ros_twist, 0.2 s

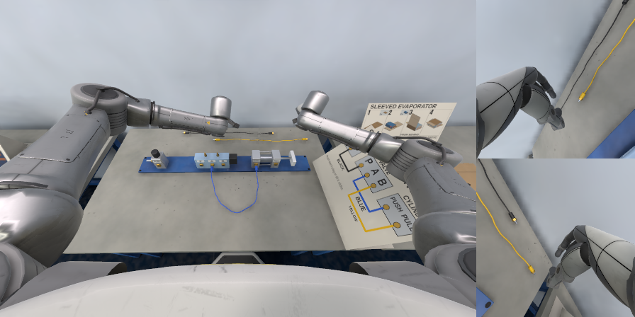R 770 -347 161, 5 -44 -90, 98 20 -4, 14, tips 16 29 122, 18 72 124, 7 47 80, -11 44 71. L 744 118 157, 5 44 -90, -98 19 4, 13, tips 16 -30 122, 18 -72 124, 7 -47 80, -11 -44 71. Base. Head 0 53. Camera 131 -2 713, 59 0 -80, 0 -100 0

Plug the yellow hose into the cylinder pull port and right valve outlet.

right_twist: {linear: {x: 0.051, y: -0.100, z: -0.101}, angular: {x: 0.06, y: -0.06, z: -0.31}}
right_gripper: {position: 0.014}
right_thumb: {thumb_x: 0.000, thumb_y: 0.000, thumb_z: 0.000}
right_index: {index_x: 0.000, index_y: 0.000, index_z: 0.000}
right_middle: {middle_x: 0.000, middle_y: 0.000, middle_z: 0.000}
right_ring: {ring_x: 0.000, ring_y: 0.000, ring_z: 0.000}
left_twist: {linear: {x: 0.087, y: 0.006, z: -0.089}, angular: {x: -0.05, y: -0.04, z: 0.33}}
left_gripper: {position: 0.014}
left_thumb: {thumb_x: 0.000, thumb_y: 0.000, thumb_z: 0.000}
left_index: {index_x: 0.000, index_y: 0.000, index_z: 0.000}
left_middle: {middle_x: 0.000, middle_y: 0.000, middle_z: 0.000}
left_ring: {ring_x: 0.000, ring_y: 0.000, ring_z: 0.000}
cmd_vel: {linear: {x: 0.000, y: 0.000}, angular: {z: 0.00}}
head: {pan: 0.00, tilt: 0.00}
